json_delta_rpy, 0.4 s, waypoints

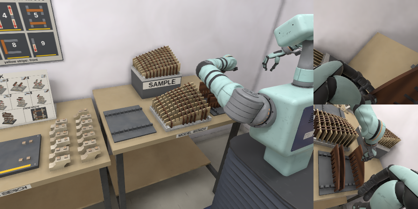R 394 -290 269, -1 0 -100, 77 64 0, 13, tips 13 26 105, 18 52 106, 3 52 106. L 608 -88 120, 4 0 -100, -100 -5 -5, 2, tips 13 -32 104, 18 -46 105, 4 -47 105. Base. Camera -328 748 658, 77 -36 -52, -40 -92 4

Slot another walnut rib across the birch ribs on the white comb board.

{"right": {"position": {"x": 0.0, "y": 0.1, "z": 0.0}, "rotation": {"roll": -0.1, "pitch": 0.0, "yaw": 0.0}, "grip": 0.17, "thumb": {"thumb_x": 0.0, "thumb_y": 0.1, "thumb_z": 0.0}, "index": {"index_x": 0.0, "index_y": 0.1, "index_z": 0.0}, "middle": {"middle_x": 0.0, "middle_y": 0.1, "middle_z": 0.0}}, "left": {"position": {"x": -18.3, "y": 44.8, "z": 149.7}, "rotation": {"roll": 0.1, "pitch": -0.4, "yaw": -17.7}, "grip": 0.00, "thumb": {"thumb_x": 1.0, "thumb_y": -9.4, "thumb_z": -3.4}, "index": {"index_x": -0.5, "index_y": 5.9, "index_z": -2.2}, "middle": {"middle_x": 0.5, "middle_y": 3.6, "middle_z": -1.7}}}
